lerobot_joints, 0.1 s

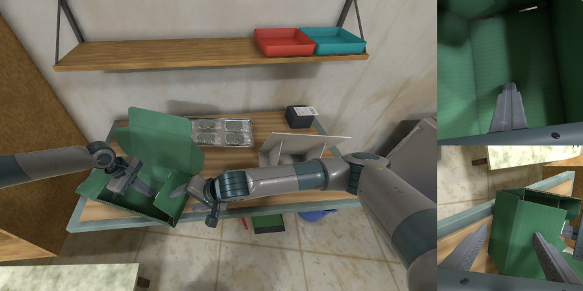R joints 61 23 -94 122 -145 58 -57, 459 118 924, 24 60 -76, 20 74 64, 83. L joints 68 58 -97 104 84 -53 -63, 533 278 850, 3 -33 -94, -95 29 -13, 0. Torso joints 814. Base. Head 0 46. Camera 132 1 1540, 69 0 -72, 0 -100 0
{"right_j1.pos": 60.9, "right_j2.pos": 22.7, "right_j3.pos": -93.9, "right_j4.pos": 122.0, "right_j5.pos": -144.5, "right_j6.pos": 58.1, "right_j7.pos": -57.1, "right_grip.pos": 65, "left_j1.pos": 67.7, "left_j2.pos": 57.6, "left_j3.pos": -97.0, "left_j4.pos": 104.5, "left_j5.pos": 84.1, "left_j6.pos": -53.0, "left_j7.pos": -63.3, "left_grip.pos": 0, "t1.pos": 813.7, "forward.pos": 0.0, "left.pos": 0.0, "turn_left.pos": 0.0, "pan.pos": -0.1, "tilt.pos": 45.9}

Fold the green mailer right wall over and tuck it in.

{"right_j1.pos": 62.0, "right_j2.pos": 19.8, "right_j3.pos": -93.9, "right_j4.pos": 119.7, "right_j5.pos": -142.5, "right_j6.pos": 59.7, "right_j7.pos": -57.1, "right_grip.pos": 55, "left_j1.pos": 66.8, "left_j2.pos": 57.0, "left_j3.pos": -97.4, "left_j4.pos": 103.4, "left_j5.pos": 84.2, "left_j6.pos": -52.2, "left_j7.pos": -63.9, "left_grip.pos": 0, "t1.pos": 812.7, "forward.pos": 0.0, "left.pos": 0.0, "turn_left.pos": 0.0, "pan.pos": -0.1, "tilt.pos": 45.9}
